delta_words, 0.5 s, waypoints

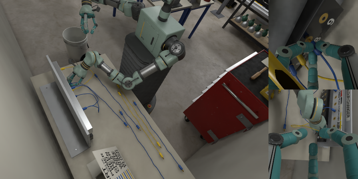R -156 675 836, 15 62 -77, -91 -21 -35, 26, tips 0 -21 146, 18 11 146, -18 11 146. L -250 931 603, -58 69 -44, -26 36 90, 8, tips 0 14 147, 7 -4 145, -13 -8 146. Base. Camera 1018, 17 83 54, 98 -20 0

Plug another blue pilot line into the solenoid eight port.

R near 1 open 1t500500500i501501500m501499500 L tipaway 0 open 9t500505500i505497500m496497500 B500500500
